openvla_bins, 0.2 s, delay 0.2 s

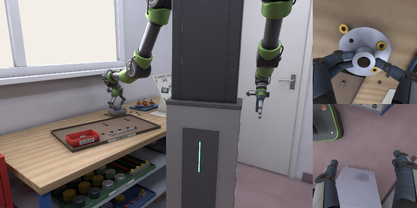R 631 55 1449, 1 97 23, 35 -21 91, 126, tips 0 -75 146, 12 74 147, -12 74 147. L -264 28 1601, -2 97 25, 58 -19 79, 39, tips 0 27 128, 12 -28 130, -12 -29 130. Base. Camera 436, -1 -97 -23

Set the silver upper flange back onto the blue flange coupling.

128 128 128 128 128 128 255 128 128 128 128 128 128 128 128 128 135 111 132 128 128 128 49 128 128 128 128 128 128 128 128 128 128 128 128
